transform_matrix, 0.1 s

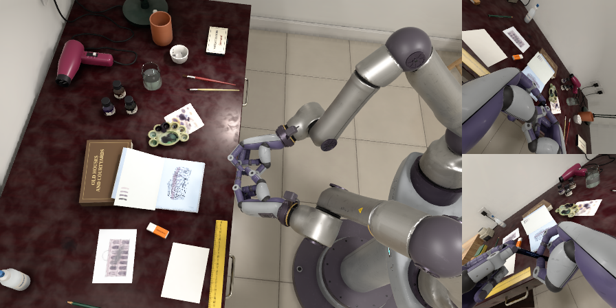R 592 12 116, 15 88 -45, 93 -28 -23, 0, tips 16 40 114, 24 59 115, 6 32 79, -11 28 70. L 588 34 182, 47 -86 -22, -71 -51 48, 0, tips 17 -40 137, 23 -62 138, 5 -33 83, -11 -29 74. Camera 587 462 1121, 5 -45 -89, -97 -23 7
right matrix: 0.330 0.932 0.153 0.592 0.387 -0.281 0.878 0.012 0.861 -0.231 -0.453 0.116; gripper: 0.000; thumb: 0.016 0.040 0.114; index: 0.024 0.059 0.115; middle: 0.006 0.032 0.079; ring: -0.011 0.028 0.070
left matrix: 0.523 -0.714 0.466 0.588 0.064 -0.512 -0.856 0.034 0.850 0.478 -0.222 0.182; gripper: 0.000; thumb: 0.017 -0.040 0.137; index: 0.023 -0.062 0.138; middle: 0.005 -0.033 0.083; ring: -0.011 -0.029 0.074

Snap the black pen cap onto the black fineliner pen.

right matrix: 0.330 0.932 0.152 0.592 0.387 -0.281 0.878 0.012 0.861 -0.231 -0.453 0.116; thumb: 0.019 0.055 0.101; index: 0.023 0.049 0.110; middle: 0.005 0.032 0.079; ring: -0.011 0.028 0.071
left matrix: 0.523 -0.714 0.466 0.588 0.064 -0.512 -0.856 0.034 0.850 0.478 -0.222 0.183; thumb: 0.017 -0.043 0.136; index: 0.023 -0.059 0.137; middle: 0.005 -0.033 0.085
